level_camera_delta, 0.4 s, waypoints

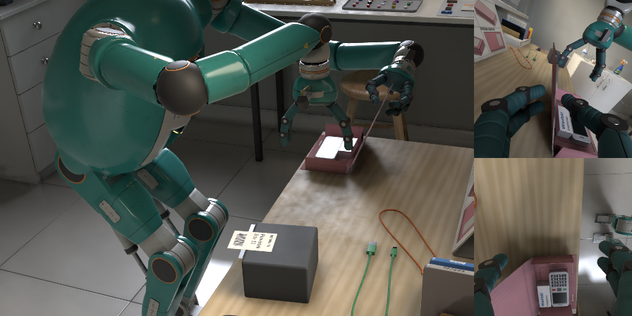R 120 621 1222, 1 100 0, -93 1 38, 118, tips 0 -69 146, 12 67 147, -12 67 147. L 293 621 1388, -45 16 -88, -85 -37 37, 20, tips 0 19 145, 12 -18 147, -12 -19 147. Base. Camera 725, -4 47 88, 100 8 0

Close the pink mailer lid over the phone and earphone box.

R500500500500500500501t500500500i500500500m500500500 L500500500500500500484t500492500i500510500m500508500 B500500500
